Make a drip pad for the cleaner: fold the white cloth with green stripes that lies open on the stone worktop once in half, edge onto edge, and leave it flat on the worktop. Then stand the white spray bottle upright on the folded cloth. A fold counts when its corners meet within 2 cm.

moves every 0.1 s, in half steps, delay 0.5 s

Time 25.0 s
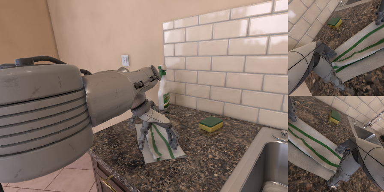C516 R504586379489599497598512519099t509494633i525608636m507609636r488609632e468517290 L494586431489599498403489481099t509507634i525392636m506392635r488391631e426562496

hold
hold
R498498498
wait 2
R498500498
R497502497 L497502497
R492502498 L493504496
R490504498502500500500 L491506496
R489506495 L491508496
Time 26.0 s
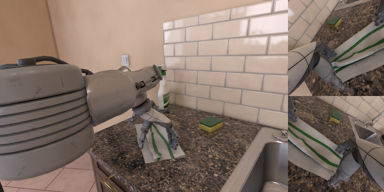C516 R504585379487599497597513519099t509494633i525608636m507609636r488609632e468517291 L494586430487599497403487481099t509506634i525392636m506392635r488391631e427562495

R485508495 L487506495500500502500
R481506494500500502500 L483504494
R477502493499500504500 L479502495499500504500
R475500494499500504500 L475500494
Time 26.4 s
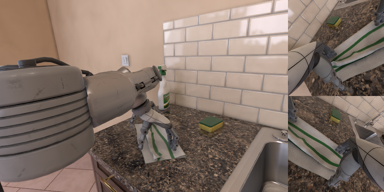C516 R504586379487599497597513519099t509494633i525608636m507609636r488609632e468517291 L493586430487599497403487481099t509506634i525392636m506392635r488391631e427562495

R473498494 L473498494499500504500e499492506
R473498492499500504500 L473496492e500482510
R475496492 L475494492500500502500e500476510
R477494495499500504500 L477494493499500504500e498478508
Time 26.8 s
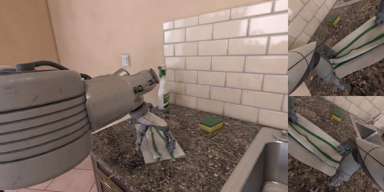C516 R501588378486599498597514519099t509494633i525608636m507609636r488609632e468518289 L491588430486599497403486481099t509506634i525392636m506392635r488391631e426563496

R477496495 L479496495e499486506
R479498495499500504500 L480496496499500504500e500494502
R481498494 L480498496
R485496495 L485496495500500502500
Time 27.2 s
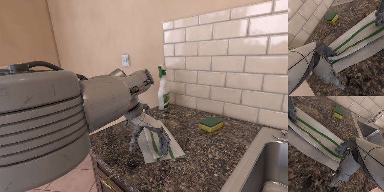C516 R495588377483599497597517519099t509494633i525608636m507609636r488609632e468518288 L485588429484599497403483481099t509506634i525392636m506392635r488391631e424562497

R487498495500500502500 L487498495500500502500
R488498497 L489496495
R492498498500500502500
hold
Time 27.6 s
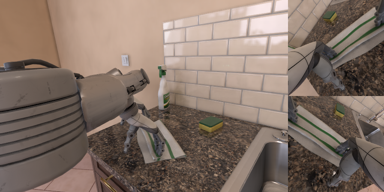C516 R491587376481598497596519519099t509494633i525608636m507609636r488609632e468517287 L481588428481598496404481481099t509507634i525392636m506392635r488391631e424558499

hold
hold
R497498497t500503500i500497500m500497500r500497500 L495498497500500502500t500498500i500502500m500503500r500503500e504492501
R495498497500500502500t500508502i500497501m500498500r500494500 L493498496499500504500i500501500m500501500r500505500e503484503
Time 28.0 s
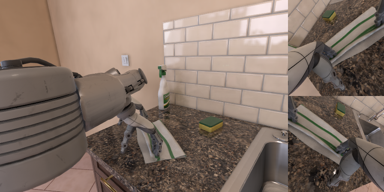C516 R489587376480598496596520518099t509494633i525608636m507609635r488609632e468517287 L479587427480598496404480481099t509507634i525392636m506392635r488391631e423558499

R495498497t500502500i500500499m500499500r500499500 L490498498499500504500t500485502i500508501m500505500r500505500e502486502
R492498498499500504500t500503500i500498500m500497500r500499500 L490498498501500504500t500500499i500501500m500502500r500501500
R488500497499500504500i500497499m500495500r500496500 L490498498501500504500t500499499i500502499m500505500r500503500
R489500495499500504500t501504500i500494500m500494500r500494500 L491496496499500506500t500502499i500502499m500505500r500505500
R491498496499500504500t501504500m500495500 L489498495t501495500i500507500
